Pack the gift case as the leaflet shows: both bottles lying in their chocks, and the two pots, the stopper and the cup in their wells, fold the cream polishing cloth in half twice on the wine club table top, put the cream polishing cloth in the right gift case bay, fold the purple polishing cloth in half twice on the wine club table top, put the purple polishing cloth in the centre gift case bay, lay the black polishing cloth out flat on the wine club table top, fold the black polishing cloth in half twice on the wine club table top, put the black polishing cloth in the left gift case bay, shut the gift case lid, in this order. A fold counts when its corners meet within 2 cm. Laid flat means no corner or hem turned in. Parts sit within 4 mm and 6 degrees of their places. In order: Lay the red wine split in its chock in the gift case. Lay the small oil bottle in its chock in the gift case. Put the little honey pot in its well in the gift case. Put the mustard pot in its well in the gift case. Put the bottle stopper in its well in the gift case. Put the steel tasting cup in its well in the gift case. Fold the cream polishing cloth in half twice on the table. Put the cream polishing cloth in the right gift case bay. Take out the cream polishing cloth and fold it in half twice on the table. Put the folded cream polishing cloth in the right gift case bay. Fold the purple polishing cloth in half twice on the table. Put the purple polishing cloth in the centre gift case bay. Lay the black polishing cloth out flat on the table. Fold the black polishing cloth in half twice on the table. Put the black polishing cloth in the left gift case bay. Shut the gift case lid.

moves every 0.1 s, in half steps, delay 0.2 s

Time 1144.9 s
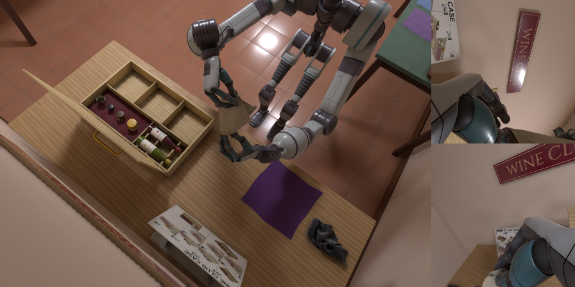C566 R531712383569562462451501413000t519544654i530560654m506561654e512768501 L531750367436440548561500579012t521458653i530426655m506426655e668820426

L500490520
L500492520501500502500
L500494517
L498496511
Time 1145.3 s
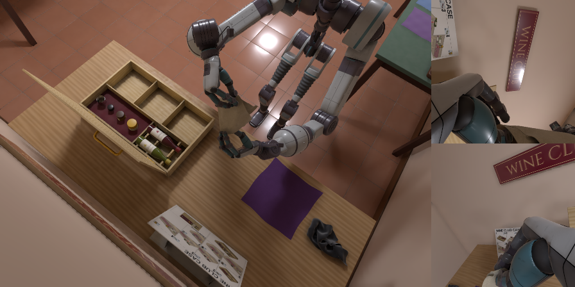C566 R531712383569562462451501413000t519544654i530560654m506561654e512768501 L530748371436440548561500580015t521459653i530425655m506424655e669820426

hold
hold
hold
hold
hold
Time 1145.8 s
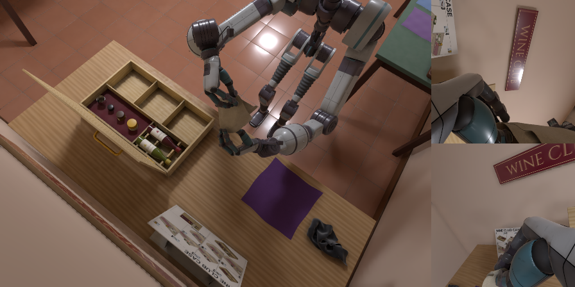C566 R531712383569562462451501413000t519544654i530560654m506561654e512768501 L530748373437439548561500580015t521459653i530425655m506424655e669821427

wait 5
Lt500499500i500501500m500501500
Lt500498500i500502500
Lt501494499i500504499m500502499
Lt500498500i500502500m500502500
Lm500501500
Lt500497499i500503499m500501500
Lt501491498i500507498m500503499
Lt501489496i500508497m500504498
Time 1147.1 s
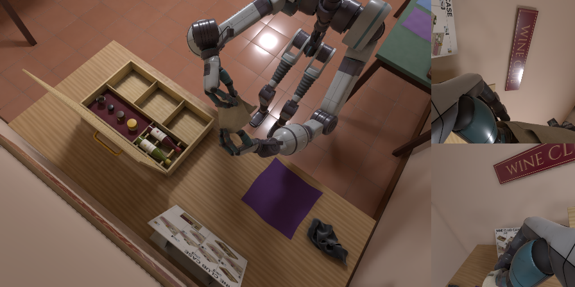C566 R531712383569562462451501413000t519544654i530560654m506561654e512768501 L530748373437439548561500580009t521456653i530427655m506426654e669821427

Lt501492497
Lt501493498
hold
Lm500501500
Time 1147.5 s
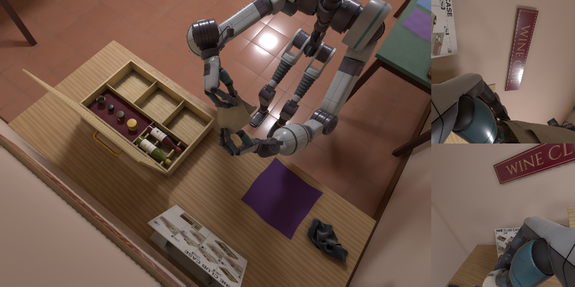C566 R531712383569562462451501413000t519544654i530560654m506561654e512768501 L530748373437439548561500580000t522451651i530432653m506429653e669821427

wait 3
Li500506499
hold
Lm500502500
Lt500493498
Li499506498
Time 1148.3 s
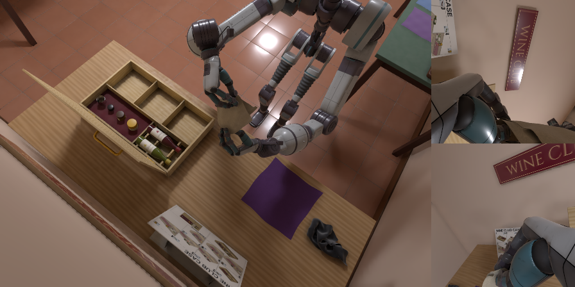C566 R531712383569562462451501413000t519544654i530560654m506561654e512768501 L530748373437439548561500580000t522450652i530431654m506430653e669821427

Lt501492498m500502500
hold
R498500501 L502498499499500498500m500502499
R494502502499500498500 L505494496495500494500t501491497i500508497m500502499
R491504504498500497500 L508490494491500487500
R487508507496500495500 L511488492487500482500e560450432
R487508507495500494500 L514486492484500482500e568438424
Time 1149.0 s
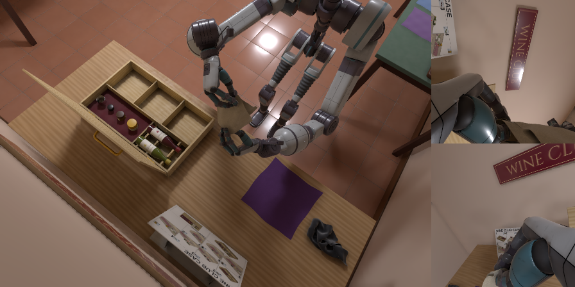C566 R530712383569561462451500413000t519544654i530560654m506561654e512768501 L530747373436441549561500580000t522450652i530431654m506432653e670820425

R485508506495502494500 L515486489483500480500e568430424
R485508506497502492500 L513486491484500477500e565424426
R486508508497502492500 L513482491484500477500e562416428
R486508508496500495500 L513484491484500477500e559410431
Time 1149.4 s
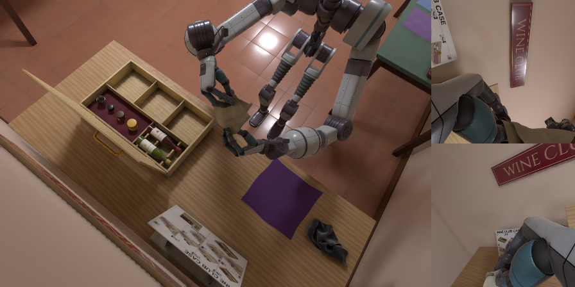C566 R528713384571557460451500413000t519544654i530560654m506561654e513772503 L533745371429454554560500580000t522450652i530431654m506432653e683809411

R486510508496500495500 L512486489484500477500e555404436
R486508508497502492500 L511484492483500480500e550398439
R486508508497502492500 L511482492483500480500e547394446
R486510508495500494500 L511486492484500477500e544394451
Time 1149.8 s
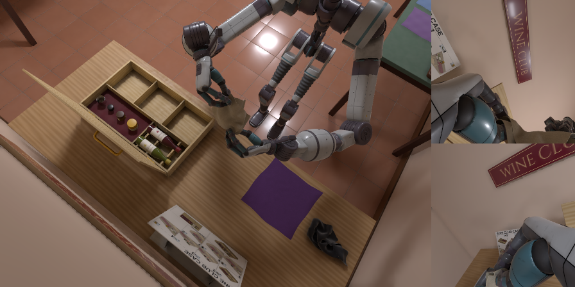C566 R525715386573553458450500413000t519544654i530560654m506561654e513775505 L535743370423472558560499580000t522450652i530431654m506432653e694792398

R486508508495500494500 L510484490484500477500
R486510508495502494500 L510486490484500477500
R486508508496502495500 L511484492484500477500
R487510507498500494500 L513482493482500478500
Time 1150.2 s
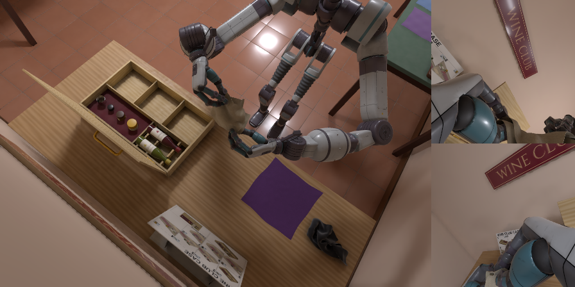C566 R522717387576548456450500414000t519544654i530560654m506561654e513779507 L537741368420490560560500580000t522450652i530431654m506432653e702772388

R491512504497500492500e499514513 L511484495484500477500
R494514502495502494500e504518512 L508484494484500477500
R496516501496502495500 L505482494484500477500
R496518498495502494500 L505482496484500477500
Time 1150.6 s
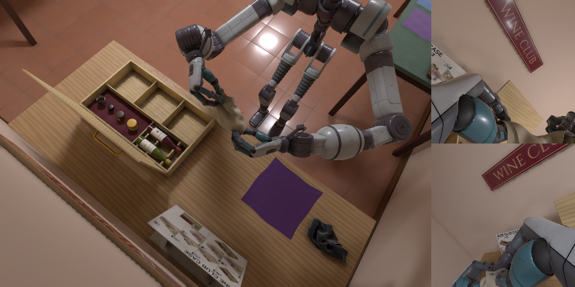C566 R520718389577544454449500414000t519544654i530560654m506561654e514782510 L539738367420508560560500580000t522450652i530431654m506432653e707752383

R498520497495500494500 L503482498484500477500e501410494
R500520497495500494500 L502482499481500477500
R499518498496502495500 L503480498481500477500
R499522498498502494500 L504486499484500477500
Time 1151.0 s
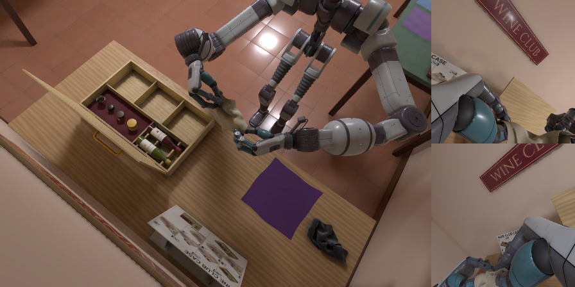C566 R519722388579539452448500414000t519544654i530560654m506561654e516786511 L540736366423526558560500580000t522450652i530431654m506432653e709734381

R498520497497502492500 L504482499484500477500
R498520497495502494500 L502482499484500477500
R499520498496502495500 L502482499484500477500
R500518500496502495500 L503482500484500477500
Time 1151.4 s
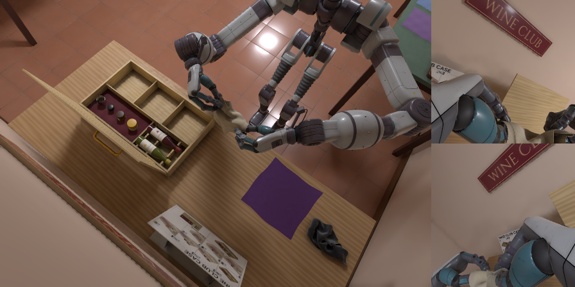C566 R519726388580534450447500415000t519544654i530560654m506561654e518790513 L541733365428545554560500580000t522450652i530431654m506432653e708721381

R500518497495500494500 L506480501484500477500e486448505
R500518497495500494500 L506482501484500477500e485446506
R498520497497502492500 L503484500482500478500
R499516498495502494500 L500480500482500478500
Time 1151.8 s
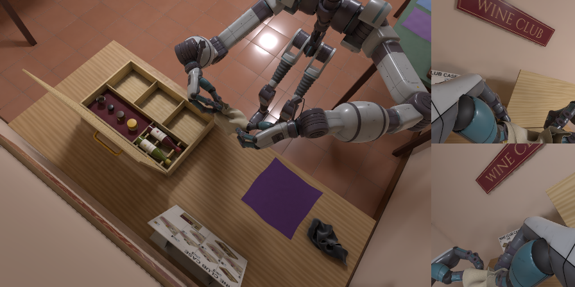C566 R519729387580530449446499416000t519544654i530560654m506561654e520795514 L542730365436561548560500580000t522450652i530431654m506432653e705711382

R499518498496500495500 L502482499484500477500
R499520498496500495500 L503484500484500477500
R498520497495502494500 L503484500484500477500
R499520498497502492500 L503484500484500477500
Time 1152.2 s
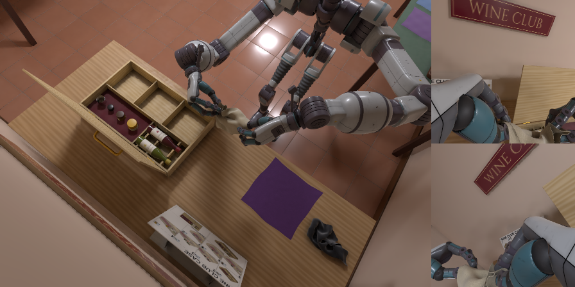C566 R519733387581525448446500416000t519544654i530560654m506561654e523800514 L543728364447575540560500580000t522450652i530431654m506432653e701702383

R500520500498502494500 L500486500484500477500e472454513
R500518500496502495500 L500486500486500481500e475456513
R500514500 L500486500488500487500
R500514500499500498500 L503498498493500490500
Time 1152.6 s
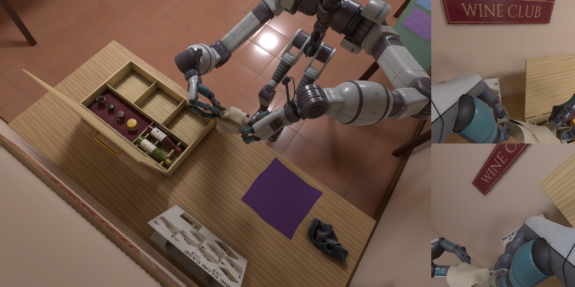C566 R518737386582520446445500417000t519544654i530560654m506561654e526804515 L544725364460586531560500580000t522450652i530431654m506432653e696694385

L502494499496500495500
hold
hold
hold
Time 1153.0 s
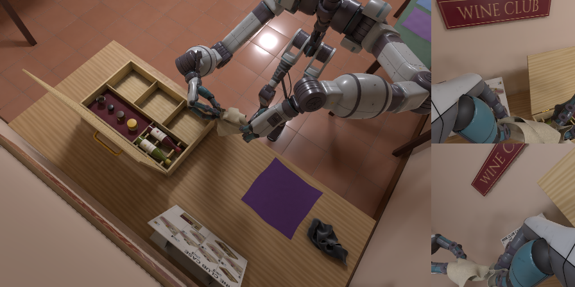C566 R518738386582518445445499417000t519544654i530560654m506561654e528806516 L544724364466590526560500580000t522450652i530431654m506432653e693689387

hold
hold
R502502499501500502500i499493497m500496498
R503504498505500504500t503514496i500497498m500499499
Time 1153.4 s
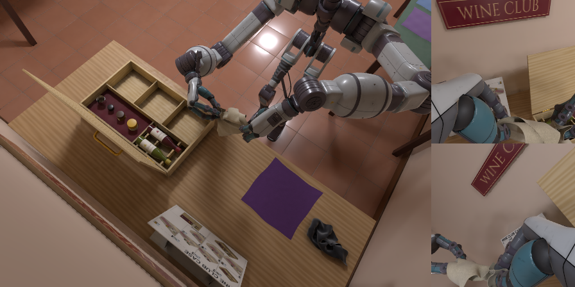C566 R518738386582518445445500417000t519544654i530560654m506561654e528806516 L544724364466591525560500580000t522450652i530431654m506432653e693689387

R503504498507500507500t503506498i500509501m500506500
R503504498508500511500t502506499i500509502
R500506500508500511500t503502500i500513502m500509501
R495502504508500511500t502501501i500505499m500505501
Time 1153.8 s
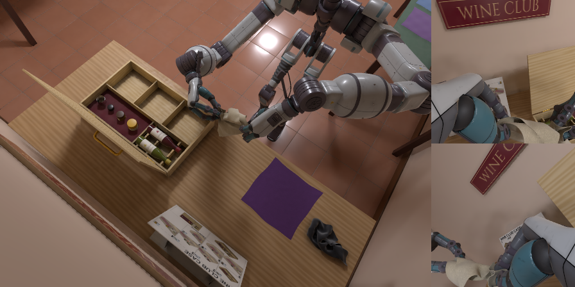C566 R519739386581521446444500417000t519545654i530562655m506562654e527804516 L544724364466591525560500580000t522450652i530431654m506432653e693689387

R492502506508500511500t501496500i500504498m500505500
R491502509508500511500t500499500i500498499m500501500
R488500511507500510500t500495500i500502500m500503500
R485492513507502510500t500497500i500501500m500501500
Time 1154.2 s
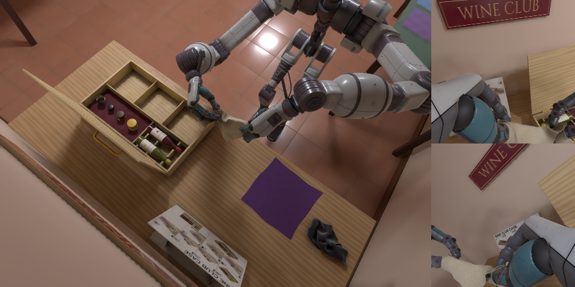C566 R518740386579531447444501417003t522547654i530571655m506570655e523801517 L545723364466591525560500580000t522450652i530431654m506432653e693689387

R483490514507502510500t500494500i500504500m500505500
R482490516505502511500t500499500i500501500m500501500 L500500500
R480492517507500510500t500497500i500503500m500504500
R480492517507500510500t500495500i500506500m500506500
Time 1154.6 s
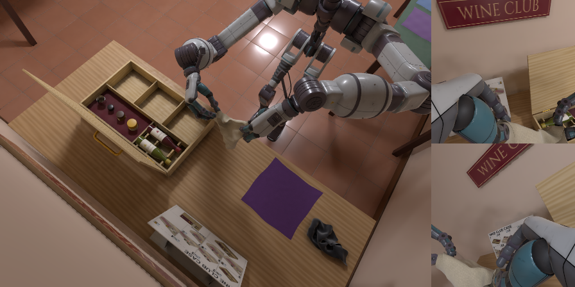C566 R515740389576539448444501417010t522543653i530573654m506573654e519797519 L545724364466591525560500580000t522450652i530431654m506432653e693689387

R480490517507502510500t500491500i500509500m500509500
R483490517506502508500t500492500i500508500m500508500
R483486517505502506500
R484486516504502505500
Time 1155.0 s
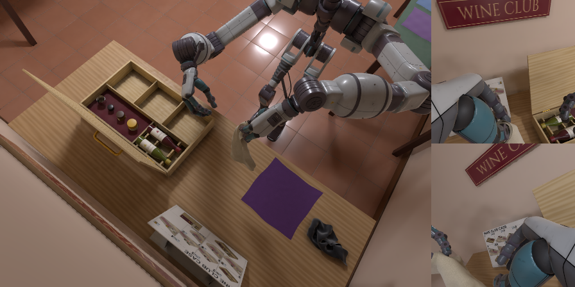C566 R511739392573546450443501418022t521537653i530579654m506579654e515793521 L544724364466591525560500580000t522450652i530431654m506432653e693689387

R482484516504504505500t500499500
R482486516504504505500
R487490512504502505500
R493494507502502503500
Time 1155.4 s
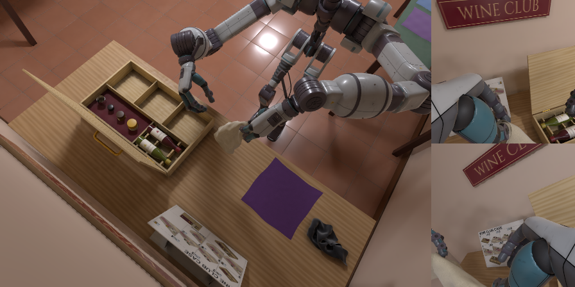C566 R508736396570550450441501419031t521533653i530584654m506584655e512790523 L545724364466591525560500580000t522450652i530431654m506432653e693689387

hold
hold
hold
hold
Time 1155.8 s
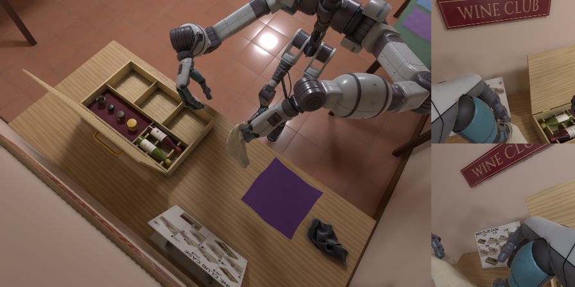C566 R505734397568553449440501420031t521532653i530584654m506584655e510788524 L545724364466591525560500580000t522450652i530431654m506432653e693689387

L500500500
hold
hold
hold
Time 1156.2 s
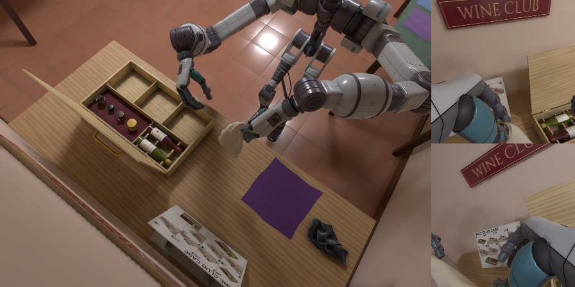C566 R506734397568553449440501420031t521532653i530584654m506584655e510788524 L545724364466591525560500580000t522450652i530431654m506432653e693689387

hold
hold
hold
hold
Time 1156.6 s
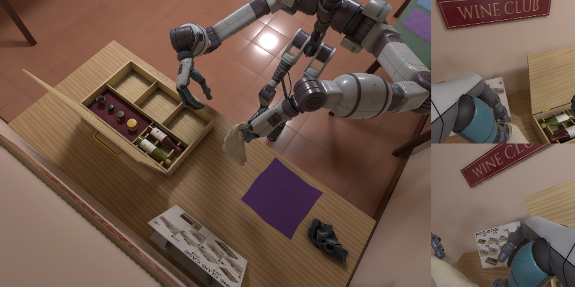C566 R506734397568553449440501420031t521532653i530584654m506584655e510788524 L545724364466591525560500580000t522450652i530431654m506432653e693689387

hold
hold
hold
hold
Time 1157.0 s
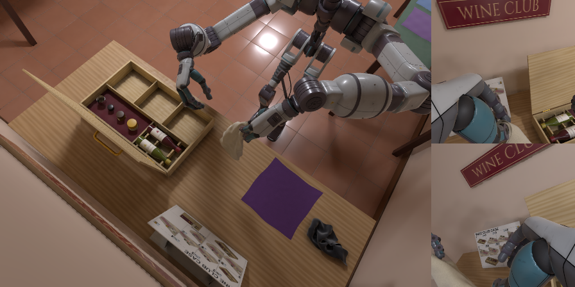C566 R506734397568553449440501420031t521532653i530584654m506584655e510788524 L545724364466591525560500580000t522450652i530431654m506432653e693689387

hold
hold
hold
hold
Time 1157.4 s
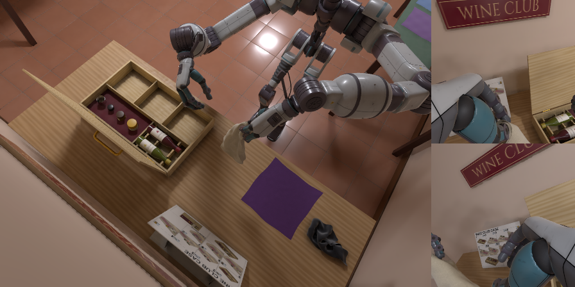C566 R506734397568553449440501420031t521532653i530584654m506584655e510788524 L545724364466591525560500580000t522450652i530431654m506432653e693689387

hold
hold
hold
hold
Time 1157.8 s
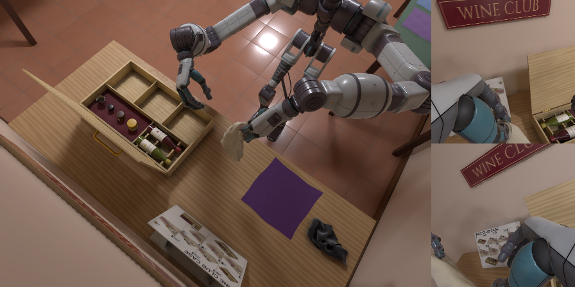C566 R506734397568553449440501420031t521532653i530584654m506584655e510788524 L545724364466591525560500580000t522450652i530431654m506432653e693689387

hold
hold
hold
hold
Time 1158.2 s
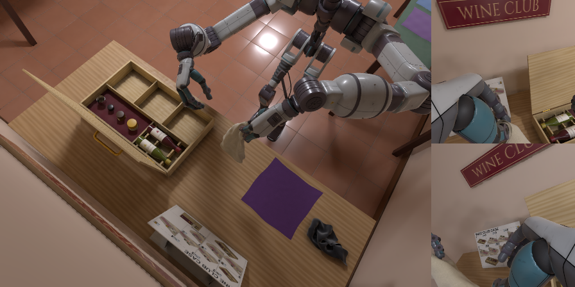C566 R506734397568553449440501420031t521532653i530584654m506584655e510788524 L545724364466591525560500580000t522450652i530431654m506432653e693689387

hold
hold
hold
hold
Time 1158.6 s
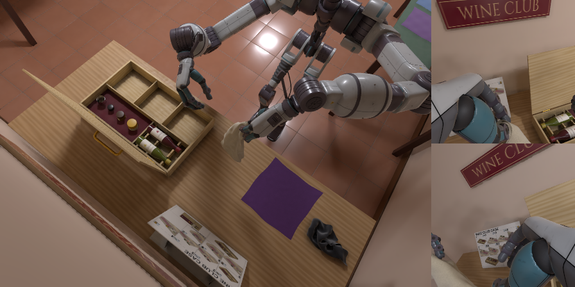C566 R506734397568553449440501420031t521532653i530584654m506584655e510788524 L545724364466591525560500580000t522450652i530431654m506432653e693689387

hold
hold
hold
hold
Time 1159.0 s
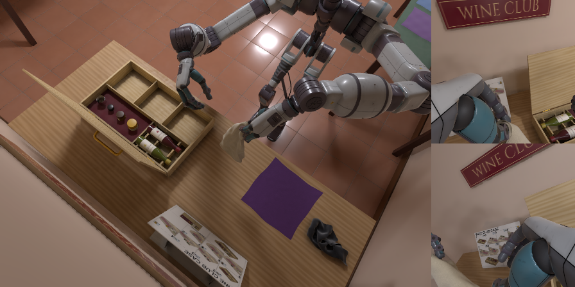C566 R506734397568553449440501420031t521532653i530584654m506584655e510788524 L545724364466591525560500580000t522450652i530431654m506432653e693689387

hold
hold
hold
hold
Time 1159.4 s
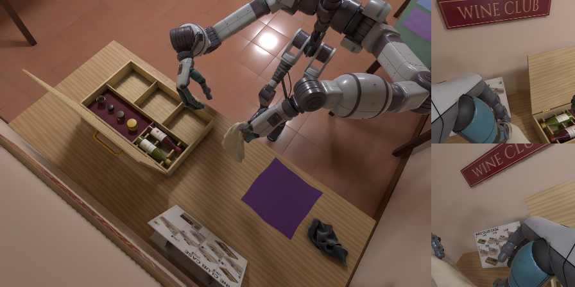C566 R506734397568553449440501420031t521532653i530584654m506584655e510788524 L545724364466591525560500580000t522450652i530431654m506432653e693689387

hold
hold
hold
hold
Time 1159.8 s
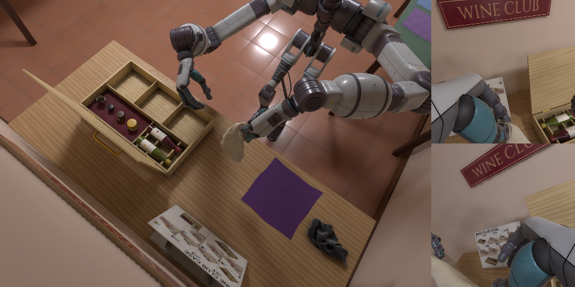C566 R506734397568553449440501420031t521532653i530584654m506584655e510788524 L545724364466591525560500580000t522450652i530431654m506432653e693689387

hold
hold
hold
hold
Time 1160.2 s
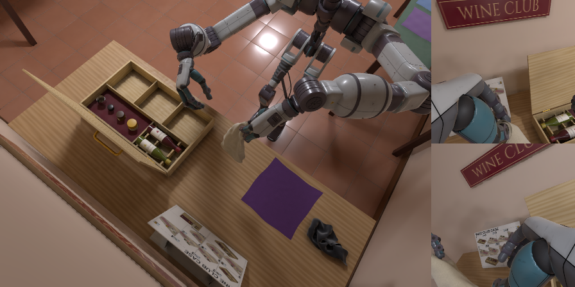C566 R506734397568553449440501420031t521532653i530584654m506584655e510788524 L545724364466591525560500580000t522450652i530431654m506432653e693689387

hold
hold
hold
hold
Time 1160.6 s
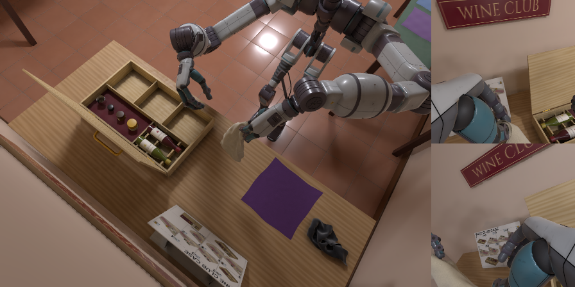C566 R506734397568553449440501420031t521532653i530584654m506584655e510788524 L545724364466591525560500580000t522450652i530431654m506432653e693689387

hold
hold
hold
hold
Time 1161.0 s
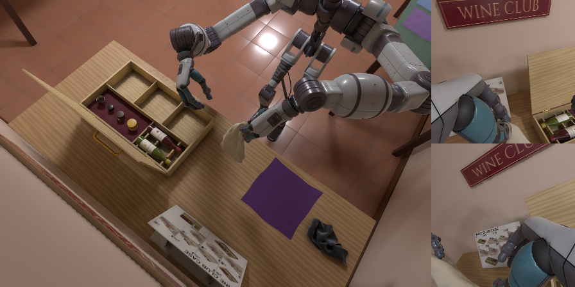C566 R506734397568553449440501420031t521532653i530584654m506584655e510788524 L545724364466591525560500580000t522450652i530431654m506432653e693689387

hold
hold
hold
hold
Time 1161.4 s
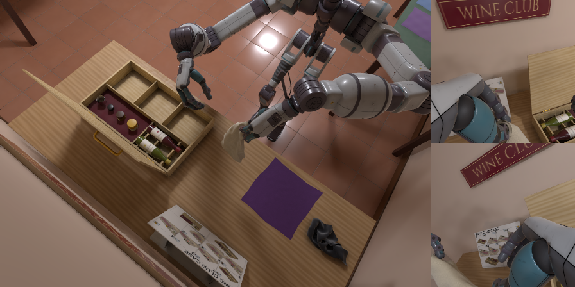C566 R506734397568553449440501420031t521532653i530584654m506584655e510788524 L545724364466591525560500580000t522450652i530431654m506432653e693689387

hold
hold
hold
hold
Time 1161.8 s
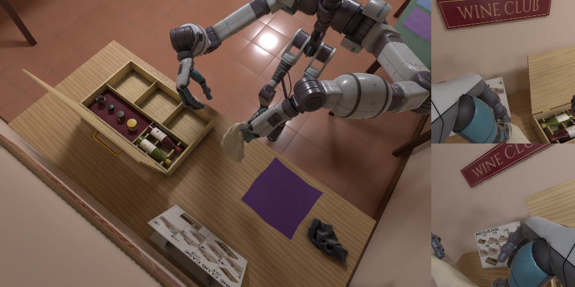C566 R506734397568553449440501420031t521532653i530584654m506584655e510788524 L545724364466591525560500580000t522450652i530431654m506432653e693689387

hold
R502504499499500498500 L502500499496500495500
R503508498498500497500 L503500498493500487500
R508512497496500495500 L503498498490500483500
